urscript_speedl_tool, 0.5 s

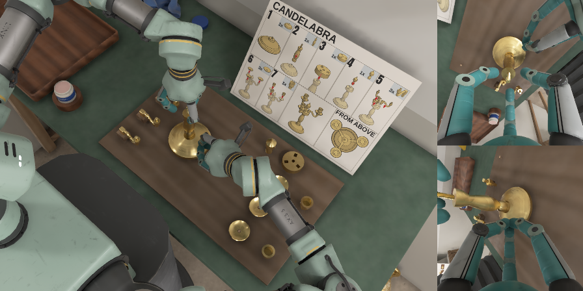R -9 930 492, -46 63 62, 37 78 -51, 0, tips 0 -8 147, 5 2 147, -6 2 147. L -53 838 544, 0 100 0, 40 0 -92, 43, tips 0 29 146, 26 -16 147, -26 -15 146. Base. Camera 1011, 3 88 47, 100 -3 0

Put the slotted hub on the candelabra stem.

speedl(in_tool([0.001, -0.001, -0.001, 0.00, 0.00, 0.00]), a=5) # right
rq_move(254) # right
set_thumb([0.000, 0.000, 0.000]) # right
set_index([0.000, 0.000, 0.000]) # right
set_middle([0.000, 0.000, 0.000]) # right
speedl(in_tool([-0.001, 0.000, -0.035, 0.00, 0.00, 0.00]), a=5) # left
rq_move(176) # left
set_thumb([0.000, 0.000, 0.000]) # left
set_index([0.000, 0.002, 0.000]) # left
set_middle([0.000, 0.000, 0.002]) # left
set_base([0.000, 0.000, 0.000])
